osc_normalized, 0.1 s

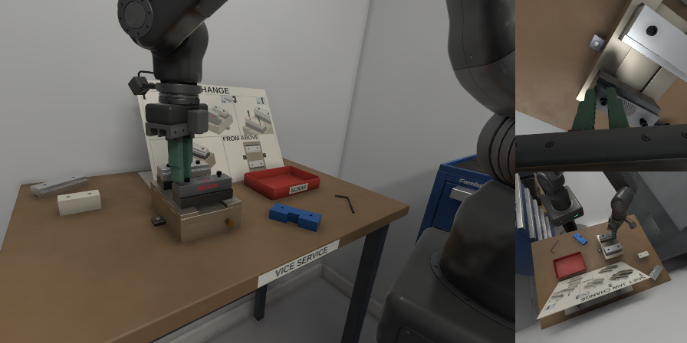R 514 184 112, 0 -1 -100, 40 -91 1, 14. Camera 133 419 265, 62 -72 -31, -74 -67 7

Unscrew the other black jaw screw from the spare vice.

[-0.003, -0.025, 0.005, 0.000, 0.000, -0.001, 0.75]
